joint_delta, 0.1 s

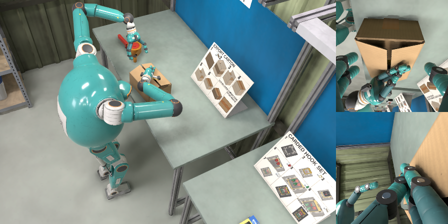R joints 83 30 -90 117 -13 -54 -82, 423 175 159, 61 77 -20, -12 -16 -98, 0, tips 0 21 143, 12 22 158, -12 16 157. L joints 84 102 -76 119 -52 62 37, 370 278 196, 8 -50 -86, 99 16 0, 103, tips 0 60 146, 12 -60 147, -12 -60 147. Torso joints 486. Base. Camera -226 -1187 1571, 32 54 -78, 89 -44 6

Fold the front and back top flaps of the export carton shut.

R483489495486476500504500t500517488i500491498m500467489 L492537510444529564426501t500500500i500500500m500500500 B500500500
